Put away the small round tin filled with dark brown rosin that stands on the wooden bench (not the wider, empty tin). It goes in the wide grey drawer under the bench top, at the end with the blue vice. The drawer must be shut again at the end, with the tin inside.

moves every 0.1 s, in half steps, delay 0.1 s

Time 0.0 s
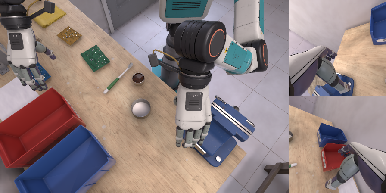C566 R416607322500600500498500400093t515490622i521603619m504605623r487605619l472601598e435521414 L516610281500600500502500600093t515510622i521397619m504395623r487394619l472399598e575613334

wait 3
Re495492496 Le502496505
Re492486493 L500502500e505492509
Re490482492 Le507492509
R501504503e488482491 Le507492509
Re487480489 Le506488511
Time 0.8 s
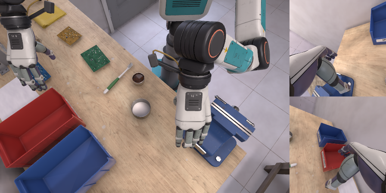C566 R416607322500600500498500400093t515490622i521603619m504605623r487605619l472601598e433517413 L516610281500600500502500600093t515510622i521397619m504395623r487394619l472399598e576611336

Re485478488 Le508486512
Re485476488 Le507484514
Re484476485 Le507484514
Re484476485 Le507484514
Re484478485 Le507482514
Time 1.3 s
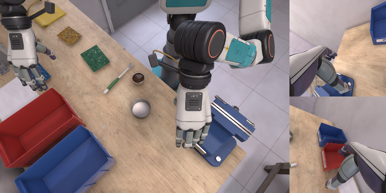C566 R416607322500600500498500400093t515490622i521603619m504605623r487605619l472601598e430512410 L516610281500600500502500600093t515510622i521397619m504395623r487394619l472399598e578607338

Re484478485 Le507482514
R500498500e484478485 Le507480514
Re484478485 Le507480514
Re484480485 Le507480514
Re485482488 L499498502e506480513
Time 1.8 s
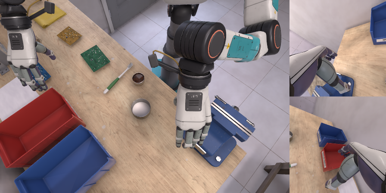C566 R416607322500600500498500400093t515490622i521603619m504605623r487605619l472601598e426505406 L516610280500600500502500600093t515510622i521397619m504395623r487394619l472399598e580601342

Re489484489 Le504484510
R502498501e490488492 Le503486508
Re491490494 L502498501e503488508
Le502490505
R499496502
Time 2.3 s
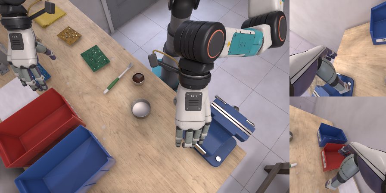C566 R416607322500600500498500400093t515490622i521603619m504605623r487605619l472601598e423502403 L516610281500600500502500600093t515510622i521397619m504395623r487394619l472399598e581597345

hold
hold
hold
hold
R500500500498500499500
R500500500496500500500
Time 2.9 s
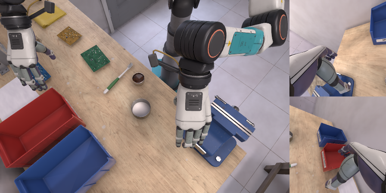C566 R416607322500600500498500400093t515490622i521603619m504605623r487605619l472601598e423501403 L516610281500600500502500600093t515510622i521397619m504395623r487394619l472399598e581596345

R501500503492500499500
R502502501490500498500
R502504501486500499500
R504508501483500500500e467528534
R506510502483500500500e461540538
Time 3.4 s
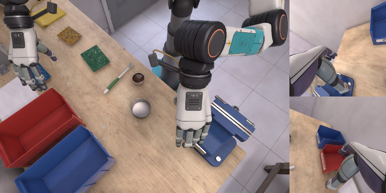C566 R416607321501600492498492400093t515490622i521603619m504605623r487605619l472601598e418505407 L516610281500600500502500600093t515510622i521397619m504395623r487394619l472399598e581596345

R507514503485502500500e460550540
R514520503487502501500e463560539
R520526504488502504500e464566537
R530532505491500505500e466574532
R543536506e468582526
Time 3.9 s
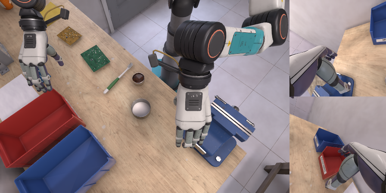C566 R420612321500597478496478403093t515490622i521603619m504605623r487605619l472602598e408519418 L516610281500600500502500600093t515510622i521397619m504395623r487394619l472399598e581596346

R555540509503496503500e472588517
R567542509507490505500e477588510
R582540511509484504500e482588502
R595536514514476501500e487586495
R603530517516470502500e493584484
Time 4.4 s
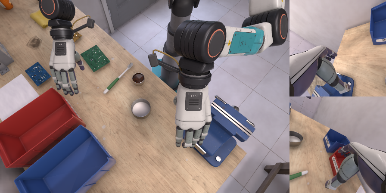C566 R436624324498598480504481402093t515490622i521603619m504605623r487605619l472602598e401543421 L516610281500600500502500600093t515510622i521397619m504395623r487394619l472399598e581596346

R608524521516464502500
R609514524514460501500
R605506529512458503500e505560470
R596500529510458502500
R586494528508458501500
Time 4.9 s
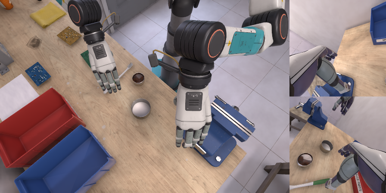C566 R466630331500600495538495407093t515490622i521603619m504605623r487605619l472602598e401565415 L516610281500600500502500600093t515510622i521397619m504395623r487394619l472399598e581596345

R573494527506462500500
R559494524504468501500
R546494520502474501500
R529494514501484498500
R514496508501492498500
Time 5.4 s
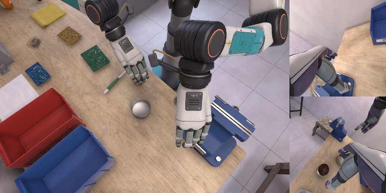C566 R484628338499600500566500425093t515490622i521603619m504605623r487605619l472602598e404575407 L516610281500600500502500600093t515510622i521397619m504395623r487394619l472399598e581596345

hold
hold
hold
Rt500503500i500498501m500497500r500497500l500498501 L502498516501498503500t500497500i500502501m500503500r500503500l500502501e512498498
R500498500t500506500i500495502m500494500r500494500l500496502 L504498534504494506500t500494500i500505502m500506500r500506500l500504502e525496497
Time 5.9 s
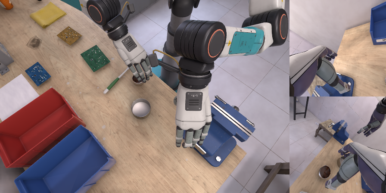C566 R486628339500600500569500427093t515490622i521603619m504605623r487605619l472601598e404575407 L516610281500600500502500600093t515510622i521397619m504395623r487395619l472399598e581596345

Rt500509500i500492502m500491500r500491500l500494503 L505498553506490511500t500491500i500508502m500509500r500509500l500506503e535496499
Rt500504500i500498501m500499500r500496500l500496502 L506498571509488514500t500490500i500510503m500510500r500510500l500506503e540498501
Rt500512501i500495501m500497500r500495500l500496502 L508502587512484518500t500490500i500509502m500511500r500510500e549500502
Rt500501500i500503499r500499500l500504498 L511508597515480521500t500489500i500507502m500511500r500510500l501505502e554500504
Rt500502499i500499500m500495500r500497500l500502499 L512512600517480522500t500490500i500508501m500511500r500511500l501506503e549508511
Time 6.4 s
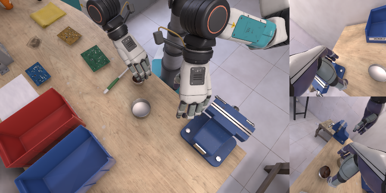C566 R486628339500600500569500427079t515503623i521596621m504598623r488596620l472595602e404575407 L517610300486599507490492599071t515496622i521409622m504410623r488409620l472406602e591596346

Ri500497501m500496500r500498500l500499500 L513516598518478524500t500492500i500509500m500511500r500511500l500506502e548512515
Rt500501500i500495502m500497500l500496502 L512522593518478524500t500494500i500510500m500505500r500504500l500507502e546520520
Rl500496502 L513526587518478524500t500495500i500503500m500505500r500504500l500508502e535538531
Rl501496502 L514530579518478524500t500495500i500503500r500503500e528552543
Rl500499501 L512534572518478524500t500501500i500504500l500505501e527556552
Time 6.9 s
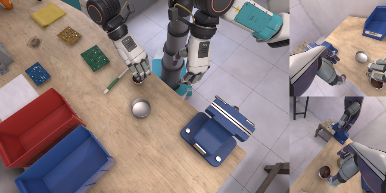C566 R486628339500600500569500427076t515502622i521593622m504593623r488594620l472593603e404575406 L519616326461591516474473593048t515484622i521420623m504422623r488421620l472418606e604601351

L512538567518478524500t501485497i500514499m500506499
Rl500501500 L514540562516478524500t500502500i500501500m499500500
L513542555516478524500t500501500m500499500
L512546550516478524500t499505501m500497500l501502501
L513548544516480524500
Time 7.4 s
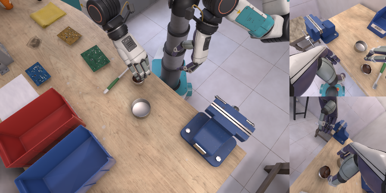C566 R486628339500600500569500427075t515503622i521593622m504593623r488594620l472593603e404575407 L522626343437576518464451580042t515481622i521424623m504424623r488422620l472421607e612616368

L512550539516480524500l500501500
L510552534516478524500l500499500
L510554530516476524500e541520581
L511556526516478524500e540512578
L510556523516478524500e534510578
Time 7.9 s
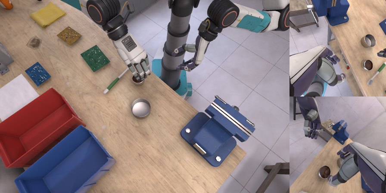C566 R486628339500600500569500427075t515503622i521593622m504593623r488594620l472593603e404575407 L524640352418556513463431563043t515482622i521423623m504423623r488422620l473422607e623625391

L508556518516478524500e526508575
L506556513514478525500e521504571
L504556510515476523500e515502564
R499502502 L505556509516476524500e509502558
R495510507 L502556505516478524500
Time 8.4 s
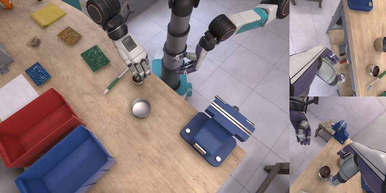C566 R486628339500600500569500427075t515503622i521593622m504593623r488594620l472593603e404575407 L525655356406534501470415544043t515482622i521423623m504423623r488422620l473422607e630627411

R489520511 L501556503516478524500
R490534509 L499554502516478524500
R494548504 L498552499515478523500
R499550502 L496552494515476523500
R499544502 L492550493516476524500
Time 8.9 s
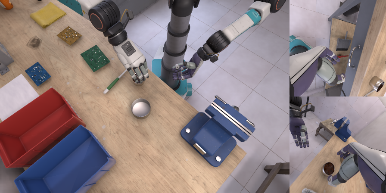C566 R484638341500600500569500427075t515503622i521593622m504593623r488594620l472593603e404577409 L525671355402511482485404523043t515482622i521423623m504423623r488422620l473422607e627629424

R499532502 L490546492516478524500
R500522500499500502500 L491542490515480523500
R500512500 L491536490513482520500
L490530492511484515500e485508494
L491520494508488512500
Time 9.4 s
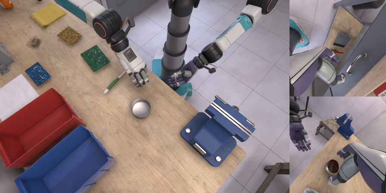C566 R484644341500600500569500427075t515503622i521593622m504593623r488594620l472593603e405580409 L522681352406495466502400510043t515482622i521423623m504423623r488422620l473422607e623632425

L496512494505492509500
L499506497503496503500
hold
R500498500
hold
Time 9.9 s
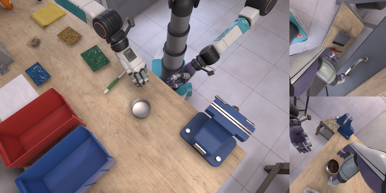C566 R484644341500600500569500427075t515503622i521593622m504593623r488594620l472593603e405580409 L522683351409492460506400506043t515482622i521423623m504423623r488422620l473422607e621633424

hold
hold
R499512502t500503500i500497501m500497500r500497500l500497501 L488498493t500499500i500501500r500502500l500501500
R499524502500498500500t500504500i500495501m500495500r500496500l500496502 L476498484t501493499i500504500m500501500
R499530502t500504500i500495501m500495500r500496500l500497501 L464500473t500498500i500502500
R501530503t500503500i500495500m500495500r500496500l500498501 L456500465t500496499i500502500
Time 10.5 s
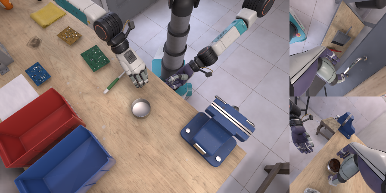C566 R484647341499600500569500428068t515506622i521589623m504589623r488591620l472590604e405581409 L518683348409492460507400506038t515478622i521426623m504424623r488424620l473423607e618634423

R501526503t500502500i500496500m500495500r500496500l500496501 L456498465500498500500t500502500i500499500m500501500
R500518500t500502500i500497500m500495500r500496500l500496501 L459500469t500502500m500501500l500501500
R500508500t500503500i500495500m500495500r500496500 L465500473
R500504500t500503500i500495500m500495500r500496500l501500500 L472498478
Rt500503500i500496500m500495500r500496500l500501500 L478498485
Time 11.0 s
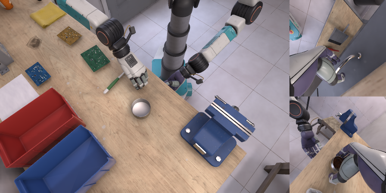C566 R484652341500600500569500428055t515510622i521581623m504581623r488584620l472585605e406584409 L506683339409491460507400506039t515479622i521425623m504425623r488424620l473424607e605638417

Rt500504500i500495500m500495500r500495500 L483500489l500499500
Rt500504500i500495500m500495500r500495500l500498501
Rt500504500i500495500m500495500r500495500l500496501
Rt500499500i500495500m500499500r500495500l500496501 L500498500l500501500
Rt500505499i500497500m500498499r500494500l500495501 Ll500501500
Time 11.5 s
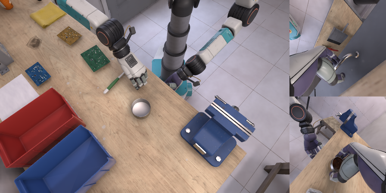C566 R484653341500600500569500428047t515514623i521575623m504576623r488577620l472583606e406584409 L504683337409492460507400506039t515479622i521425623m504425623r488424620l473423607e602639415

Rt501519496i500492499m500495499r500494500l500493501
Rt502530492i499487498m500492498l500491501 Ll500501500
Rt503532491i499483497m500490498 Lt502486500i500506500m500506501r499507501l498507501
Rt503532491i499480496m500487497r500498500l501496501 Lt501485501i501513498m500511498r499513498l500512500
Rm501486497r500497500l501496500 Lt501485500i501513498m500512496r499513497l500512500
